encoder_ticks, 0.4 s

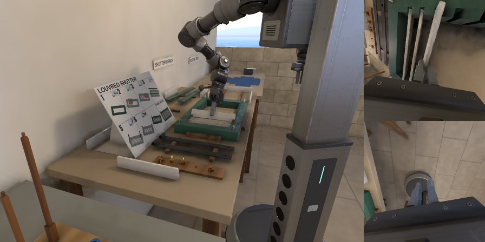R joints 79 43 -104 112 -73 -15 -12, 438 -290 159, 0 0 -100, -18 -98 0, 15. L joints 70 31 -131 109 -71 -6 50, 227 340 57, -50 29 -82, 71 -41 -58, 7. Torso joints 942. Base. Camera -824 677 446, 92 -15 -37, -17 -99 0
2949,2540,869,3321,1215,1876,1908,15,2845,2397,563,3287,1246,1984,2618,7,942,0,0,2048

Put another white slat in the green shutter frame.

2949,2541,869,3320,1215,1877,1906,15,2803,2398,553,3257,1269,1952,2598,0,942,0,0,2048
